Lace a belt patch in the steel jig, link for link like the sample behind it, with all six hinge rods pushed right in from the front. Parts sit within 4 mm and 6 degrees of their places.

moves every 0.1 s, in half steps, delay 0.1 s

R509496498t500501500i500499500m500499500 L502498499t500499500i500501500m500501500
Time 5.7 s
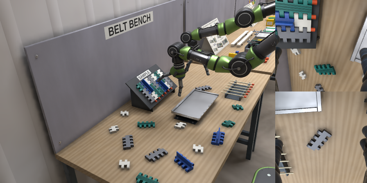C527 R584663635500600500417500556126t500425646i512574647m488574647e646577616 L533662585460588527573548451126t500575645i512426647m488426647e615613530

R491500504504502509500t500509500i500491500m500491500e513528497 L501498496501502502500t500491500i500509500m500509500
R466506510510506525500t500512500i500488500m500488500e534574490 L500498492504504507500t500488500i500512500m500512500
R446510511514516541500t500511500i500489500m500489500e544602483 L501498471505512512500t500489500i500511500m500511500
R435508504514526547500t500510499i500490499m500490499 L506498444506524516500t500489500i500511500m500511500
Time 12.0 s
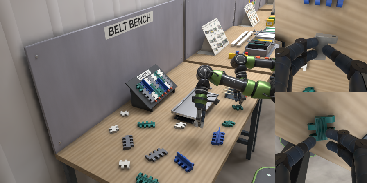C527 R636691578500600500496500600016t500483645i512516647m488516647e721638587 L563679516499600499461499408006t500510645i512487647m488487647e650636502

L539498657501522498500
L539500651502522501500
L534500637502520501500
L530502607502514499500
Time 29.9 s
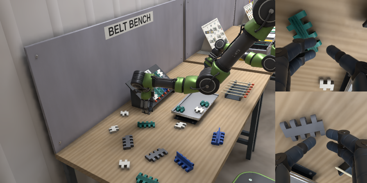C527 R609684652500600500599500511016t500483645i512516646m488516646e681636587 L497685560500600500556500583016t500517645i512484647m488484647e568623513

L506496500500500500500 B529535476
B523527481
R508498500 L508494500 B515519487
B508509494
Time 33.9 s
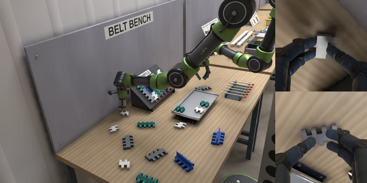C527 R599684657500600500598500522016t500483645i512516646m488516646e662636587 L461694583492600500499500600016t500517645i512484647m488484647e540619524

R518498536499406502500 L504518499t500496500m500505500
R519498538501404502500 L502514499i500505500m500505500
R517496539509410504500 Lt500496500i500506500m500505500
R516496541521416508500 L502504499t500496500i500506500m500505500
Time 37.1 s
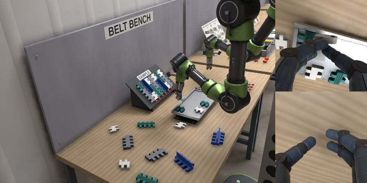C527 R622685704501600500489500401016t500483645i512516646m488516646e655628608 L549670578492600503545501590000t500509644i512503643m488487648e594638492

L599508611502522499500
R504508501 L583518602502520499500
L560534578501516498500
L541546550
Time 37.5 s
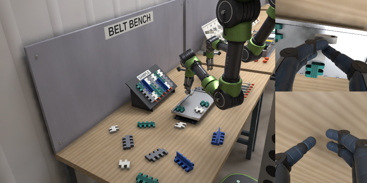C527 R623687706501600500501500400016t500483645i512516646m488516646e657628608 L565672595492600504555501584000t500509644i512503643m488487648e589638498

L520544526
L510534511502502499500
hold
hold
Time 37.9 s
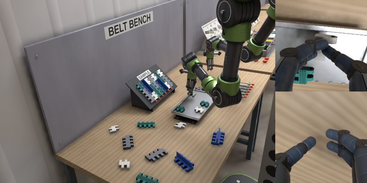C527 R623687706501600500501500400016t500483645i512516646m488516646e657628608 L568678600493600504557501582000t500509644i512503643m488487648e588638502

L501502498
hold
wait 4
R499496496 L499500498
hold
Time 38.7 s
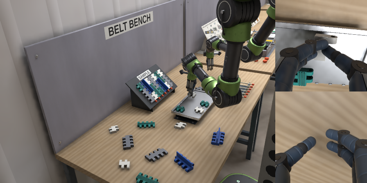C527 R623687706501600500501500400016t500483645i512516646m488516646e657628608 L568680600493600505558500582000t500509644i512503643m488487648e588638501

hold
L499498498
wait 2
L502502499
L504508499500498500500
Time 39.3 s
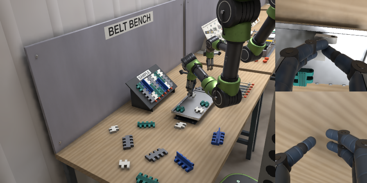C527 R623687705501600500501500400016t500483645i512516646m488516646e657628608 L568680600493600505558500582000t500509644i512503643m488487648e588638502

L504514499
L502518499
L501518496
L501518496
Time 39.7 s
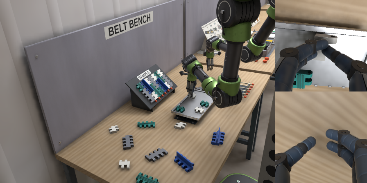C527 R623687705501600500501500400016t500483645i512516646m488516646e657628608 L568682600493600505557500582000t500509644i512503643m488487648e588638501

L501516498
L501514498
L501512498
L501510498
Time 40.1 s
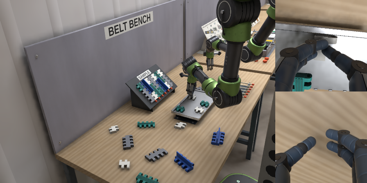C527 R623687705501600500501500400016t500483645i512516646m488516646e657628608 L569685600493600505557500582000t500510644i512503643m488487648e589638501

Lt500490496i500499500m500513495
Lt500498498i500491502m500505497
L499506496t500503500i500485503m500500499
Lt500504500
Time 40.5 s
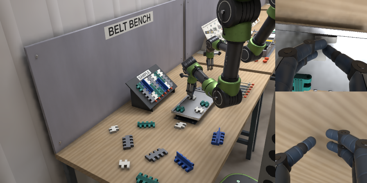C527 R623687705501600500501500400016t500483645i512516646m488516646e657628608 L569685600493600504557500582000t500511645i512501643m488488647e589638501

Lt500504501i500491502m500499500
L501502498t500502501i500496501
Li500497501m500498501
Li500497501m500498501
Lm500498501
Li500496502
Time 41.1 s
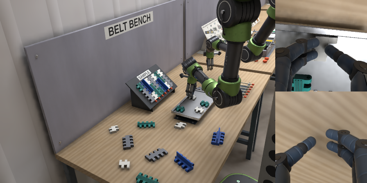C527 R623687705501600500501500400016t500483645i512516646m488516646e657628608 L569686600493600505557500582009t500515646i512489646m488488646e589638501

hold
Lm500498502
L499498496i500496502
L499490496m500498502
L492482492501498498500m500497501
L481472485501496498500i500501500m500499500
L457474468499490498500t500503500i500499499m500498499
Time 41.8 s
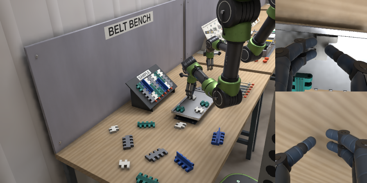C527 R623687705501600500501500400016t500483645i512516646m488516646e657628608 L568684600493600505557500582012t500515646i512485648m488486648e589638501

L428482450499484498500
L400492430499478498500t500502500
L383498420499476498500
L374498413499474498500
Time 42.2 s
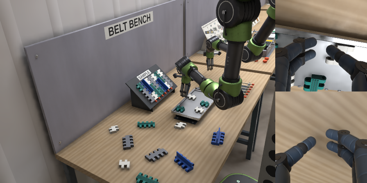C527 R623687705500600500501500400016t500483645i512516646m488516646e657628608 L556681592495600504549499587016t500517646i512484647m488484647e589638498

L369500410497472497500
L369500408497472497500
L367500407497470497500
L369500410499472498500
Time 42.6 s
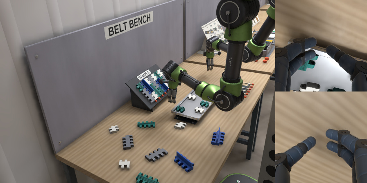C527 R623687705500600500501500400016t500483645i512516646m488516646e657628608 L538681579497600502537499593016t500517646i512484647m488484647e589638497

L367498409499472498500
L367504409499472498500
L367510407497470497500
L374528413497472497500
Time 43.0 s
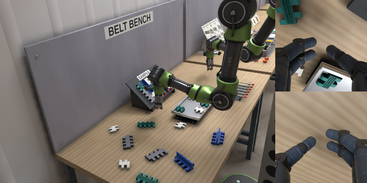C527 R623687705500600500501500400016t500483645i512516646m488516646e657628608 L517681565499600502522498598016t500517646i512484647m488484647e585638500

L386546421499476498500
L411554437498480499500
L441546458
L467530475498492501500
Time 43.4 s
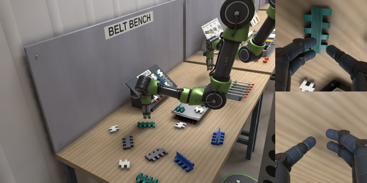C527 R623687705501600500501500400016t500483645i512516646m488516646e657628608 L498688552501600501508499600016t500517646i512484647m488484647e576637502

hold
hold
hold
hold
hold
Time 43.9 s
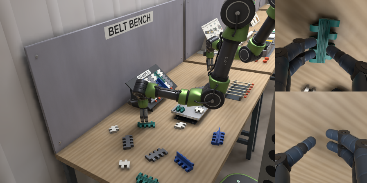C527 R623687705501600500501500400016t500483645i512516646m488516646e657628608 L493692549501600500504500600016t500517646i512484647m488484647e574637502

hold
L500500500
hold
hold
L502498501
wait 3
L502502501
L502506501
L502514501
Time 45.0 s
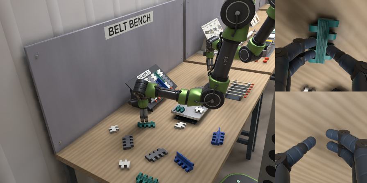C527 R623687705501600500501500400016t500483645i512516646m488516646e657628608 L493692549500600500504500600016t500517646i512484647m488484647e574637502

L502522501
L502524499
L502524499t500495500i500505500m500505500
L502518499t500494500m500506500
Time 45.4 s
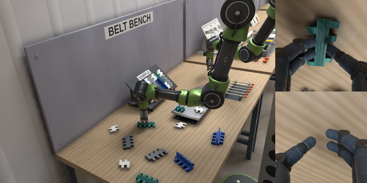C527 R623687705501600500501500400016t500483645i512516646m488516646e657628608 L494695550501600500504500600016t500517646i512484647m488484647e574637502

L502512499t500494500i500506500m500506500
L502506499t500494500i500506500m500506500
Lt500500499i500506500m500506500
Lt500497499i500502499m500502499
